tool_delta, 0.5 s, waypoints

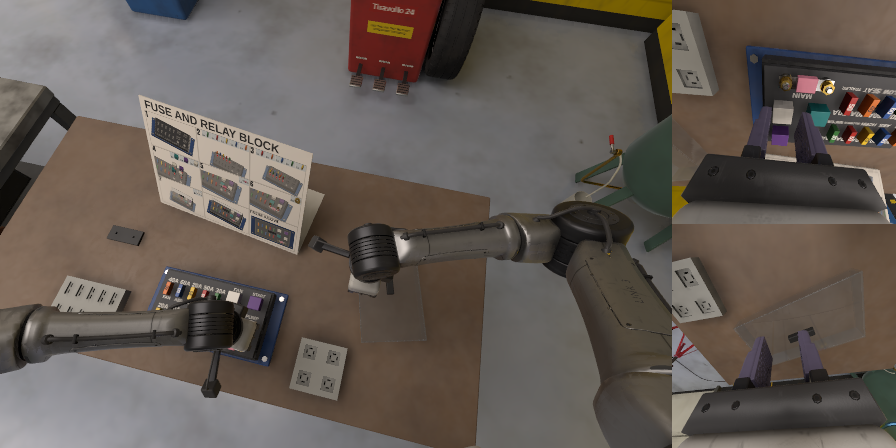R 57 650 137, 0 100 0, 22 0 98, 35. L -203 709 33, 0 100 0, -95 0 31, 32. Base. Head -11 69. Camera 1659, 0 93 36, 100 0 0

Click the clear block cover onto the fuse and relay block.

R354565504500500500500 L409381503500500483500 B500500500 E500500
